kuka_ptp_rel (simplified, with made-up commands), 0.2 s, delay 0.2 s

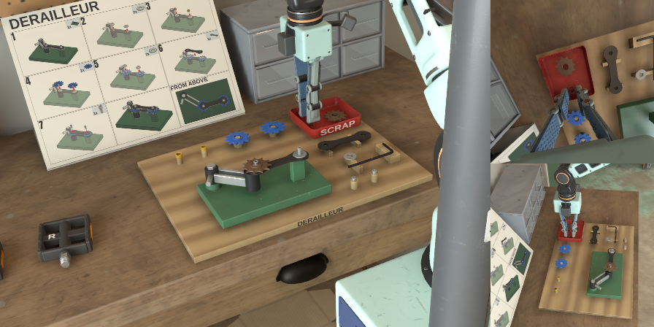R joints 6 45 -1 79 1 56 82, 614 -72 932, 0 0 -100, -100 0 0, 19. Torso joints 375. Base. Camera -425 452 1555, 79 -29 -53, -40 -91 -9

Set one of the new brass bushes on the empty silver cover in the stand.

PTP_REL {A1 -3.01, A2 -0.62, A3 -0.11, A4 0.11, A5 0.05, A6 0.49, A7 2.90}
GRIP(24.1)
